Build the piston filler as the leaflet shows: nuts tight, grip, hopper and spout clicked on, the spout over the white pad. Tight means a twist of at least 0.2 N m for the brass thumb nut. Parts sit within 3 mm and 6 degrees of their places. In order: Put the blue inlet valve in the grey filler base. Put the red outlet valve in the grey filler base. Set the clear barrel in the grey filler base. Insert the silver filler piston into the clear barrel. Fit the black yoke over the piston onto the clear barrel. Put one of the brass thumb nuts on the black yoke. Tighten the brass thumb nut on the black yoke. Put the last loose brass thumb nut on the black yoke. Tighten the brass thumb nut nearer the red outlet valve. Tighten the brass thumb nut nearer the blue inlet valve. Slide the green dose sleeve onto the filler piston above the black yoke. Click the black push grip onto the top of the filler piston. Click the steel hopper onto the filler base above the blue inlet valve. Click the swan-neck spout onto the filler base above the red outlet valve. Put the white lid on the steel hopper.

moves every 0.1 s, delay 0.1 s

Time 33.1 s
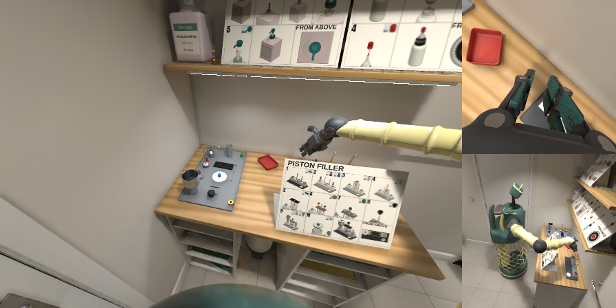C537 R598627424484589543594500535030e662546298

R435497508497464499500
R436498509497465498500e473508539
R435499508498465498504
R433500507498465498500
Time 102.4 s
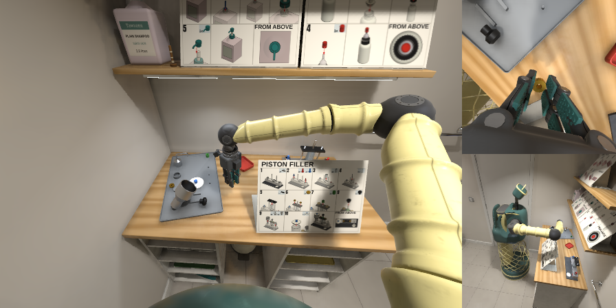C537 R506630376506600495564501577022e615543341

R552487533501463499500e534508482
R554489532501463500500
R554490531500463500500
R554490530500463501500
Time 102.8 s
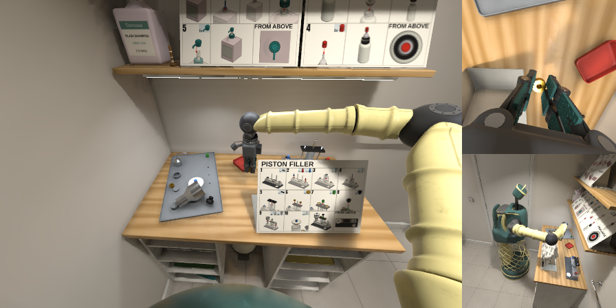C537 R529624390507600499513500599022e630546332

R553489528500463501500
R553488527500463502500
R553488526500464502500
R554489526499464502500e523511482
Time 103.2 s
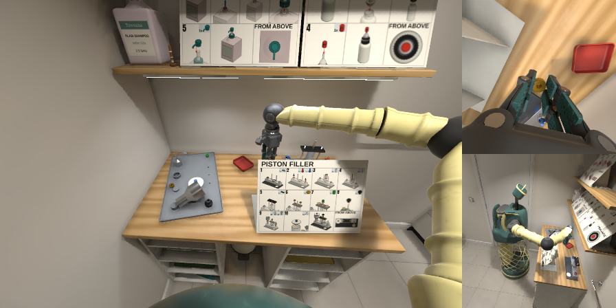C537 R552619402504600501459500591022e642549323

R554489525499464502500e519512485
R555489525499463501500
R556487523498463501500
R554486522498464501500
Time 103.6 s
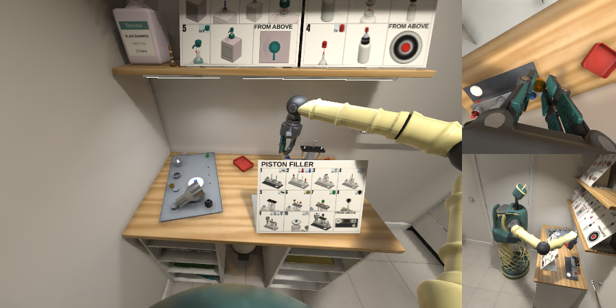C537 R576615413500600500417500556022e649553317

R551488521498468500500
R546491521499472500500
R533494517499480499500
R519498511500488499500
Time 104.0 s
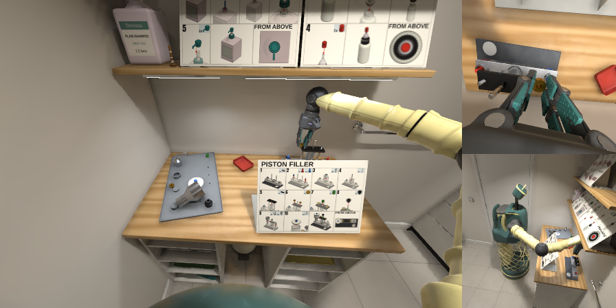C537 R598610422498600497401499515022e650554316

R509500505500494499500
R504500502500497499500
hold
R500499500
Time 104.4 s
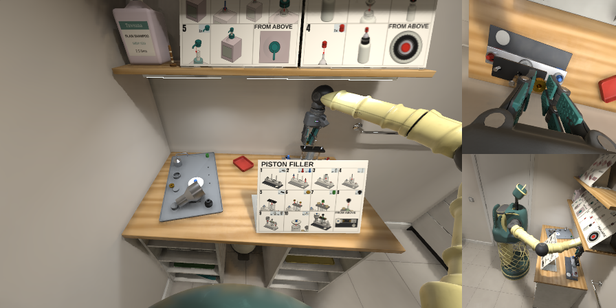C537 R602610424500600496400500507022e650554316

hold
hold
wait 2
R499501501501500500500
R499503501502500500500
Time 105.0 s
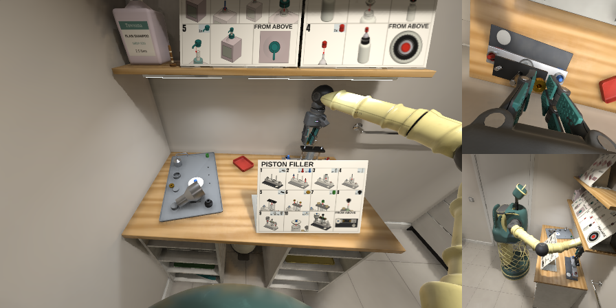C537 R602610425500600496400500506022e650554316

R499504501503500500500
R499504500
R499503500
R499501500501500500500
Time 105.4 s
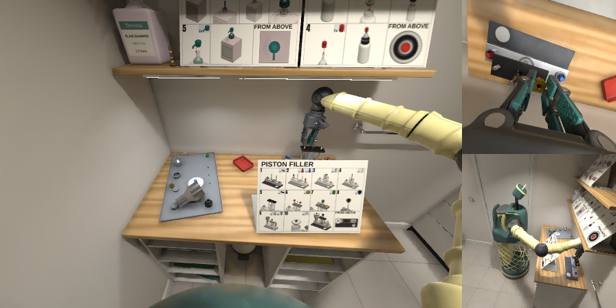C537 R602612425500600500400500506022e651555316

hold
hold
hold
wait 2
R500500499
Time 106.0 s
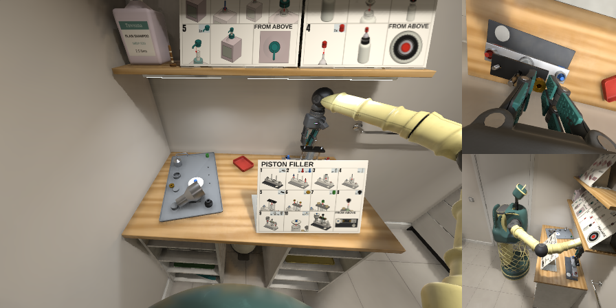C537 R602612425500600500400500507022e651555315

R500502500
R499503500
R499504500
R499506500e500506502
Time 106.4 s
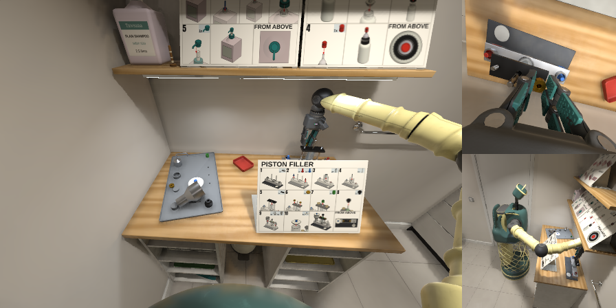C537 R602613425500600500400500506022e652556315

R499507500
R500507500
hold
hold
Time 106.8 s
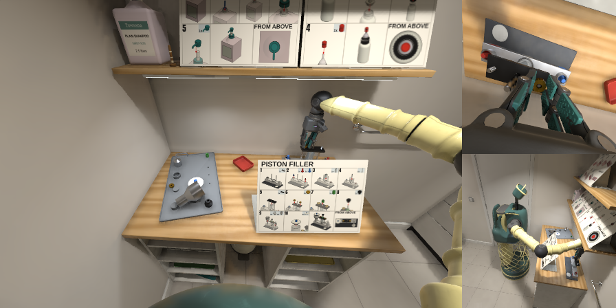C537 R602616425500600500400500507022e652558316

R499501500500513500500
R499501500500528500500
R499501500500540500500
R499502500500547500500
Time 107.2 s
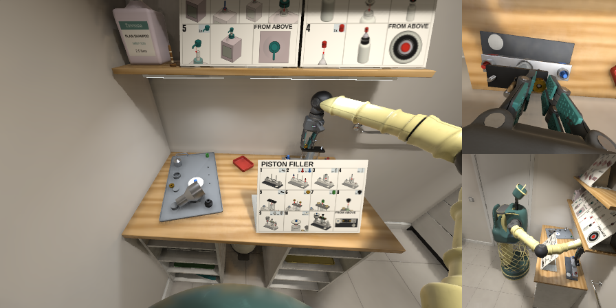C537 R602616425500600500409500541022e652556315

R499502500499551500500
R499502501499551500500e499498500
R499502500500551500500
R499502500500551500500
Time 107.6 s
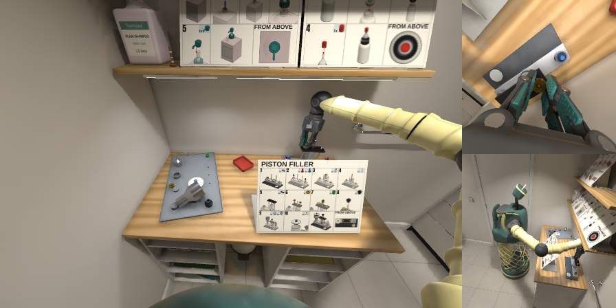C537 R602616425500600500461500592022e651555315

R499502500500552500500
R499502500500552500500e500500500
R499502501500551500500
R500502500500551500500
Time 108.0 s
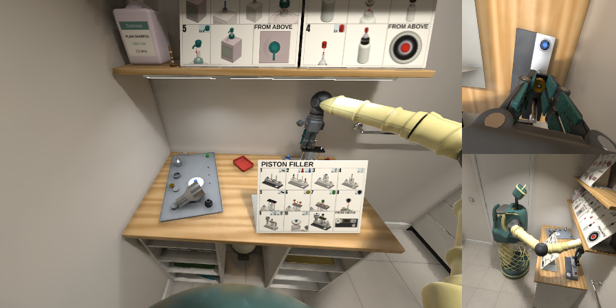C537 R602616425500600500535500594022e651554315

R500502500500552500500
R500502500500552500500
R500502500500552500500
R500502500500551500500
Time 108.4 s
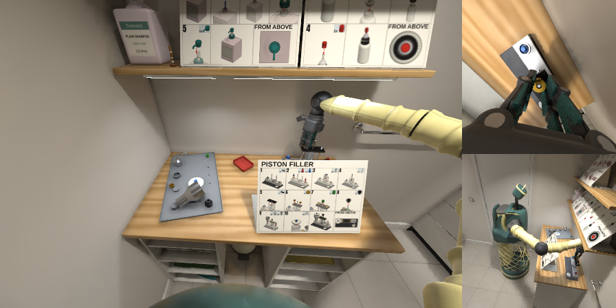C537 R602616425500600500591500542022e651551315

R500502500500551500500e500498499
R501502500500552500500
R501502500500551500500
R500501500500551500500
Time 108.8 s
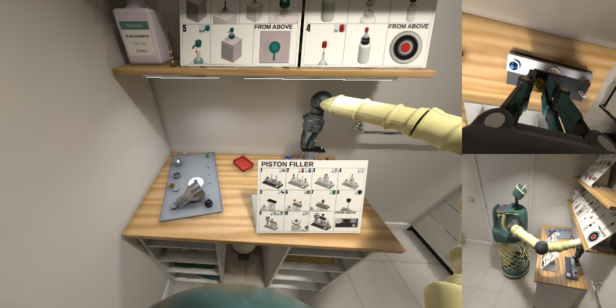C537 R602616425500600500595500469022e650549315

R500501500500552500500
R500501500500552500500e499497500
R500501500500551500500
R500501500500551500500
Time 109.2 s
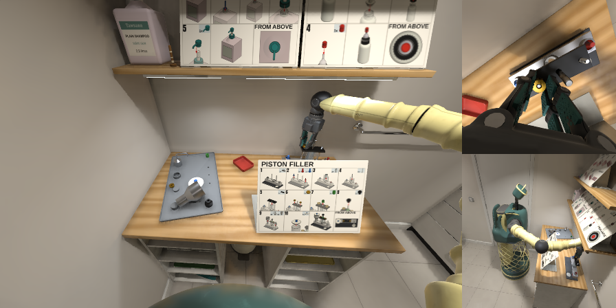C537 R602616425500600500546500411022e649547315

R500501500500551500500
R500501500500551500500
R500501500500551500500
R500501500500545500500e499497500
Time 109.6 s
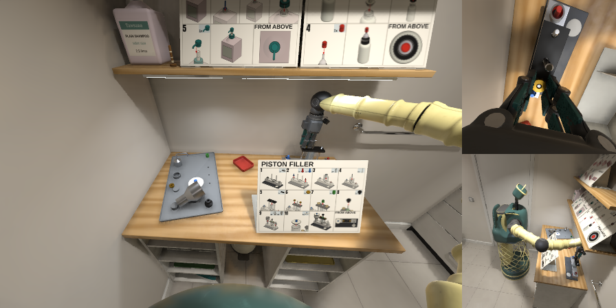C537 R602616425500600500472500404022e648543315

R500501500500537500500
R500501500500524500500
R500501500500510500500
hold
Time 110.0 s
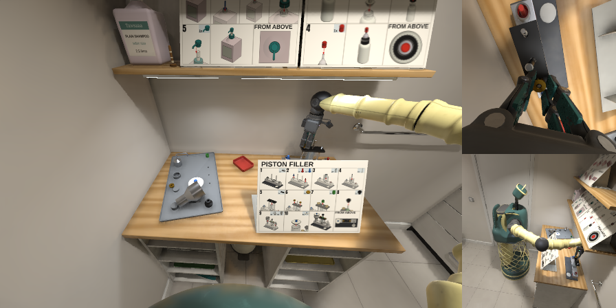C537 R602616425500600500439500421022e648542315

hold
R500502500500500500515
R500502500500500500509
R500501500500499500500
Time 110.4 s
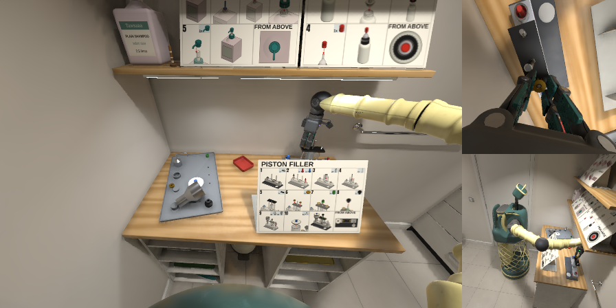C537 R602617425500600500438500421037e648542315

hold
hold
hold
R498498500
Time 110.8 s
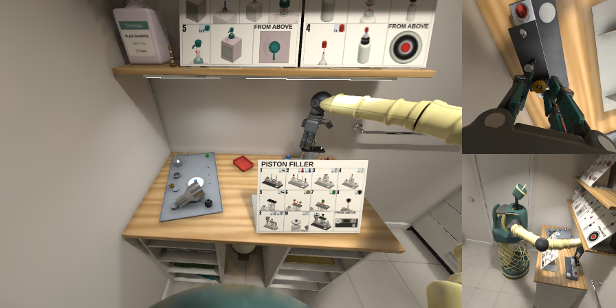C537 R602617425500600500439500421031e648542315

R497493499
R496490499500496500500
R497492499500484500500
R499497500500471500500
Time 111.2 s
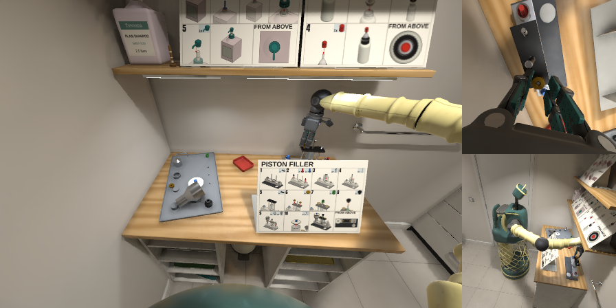C537 R601614425500600500448500415031e648542315

R500500501500459500500
R500501500500452500500
R499500499500449500500
R499499499500449500500e503509500
